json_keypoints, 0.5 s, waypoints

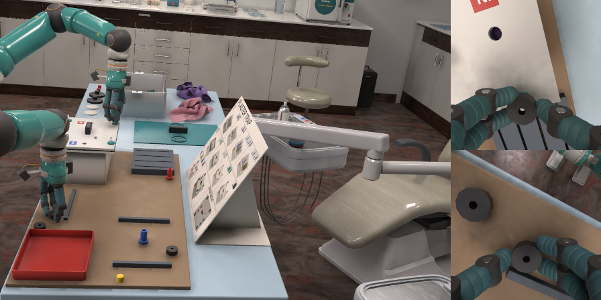R 355 -178 29, 0 0 -100, -50 87 0, 21, tips 0 -20 146, 12 17 148, -12 17 147. L 473 224 155, -2 -6 -100, 33 94 -6, 16, tips 0 16 145, 12 -15 146, -12 -18 146. Base. Camera 571 -1431 720, 14 92 -37, 99 -11 10
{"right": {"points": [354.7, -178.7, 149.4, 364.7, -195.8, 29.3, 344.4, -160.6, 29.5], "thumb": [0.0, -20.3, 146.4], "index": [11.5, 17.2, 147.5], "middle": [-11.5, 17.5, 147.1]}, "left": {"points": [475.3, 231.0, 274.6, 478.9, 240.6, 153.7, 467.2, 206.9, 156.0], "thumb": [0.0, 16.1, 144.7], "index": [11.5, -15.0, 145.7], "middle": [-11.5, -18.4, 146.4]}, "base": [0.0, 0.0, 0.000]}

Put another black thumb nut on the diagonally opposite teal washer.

{"right": {"points": [346.8, -123.2, 201.4, 356.4, -127.3, 81.3, 336.5, -118.0, 81.5], "thumb": [0.0, -3.3, 138.4], "index": [11.5, 6.0, 143.1], "middle": [-11.5, 4.5, 142.1]}, "left": {"points": [475.7, 231.4, 273.7, 476.8, 233.9, 153.3, 470.1, 214.3, 154.6], "thumb": [0.0, 0.2, 138.7], "index": [11.5, -5.0, 142.7], "middle": [-11.5, -0.3, 139.4]}}
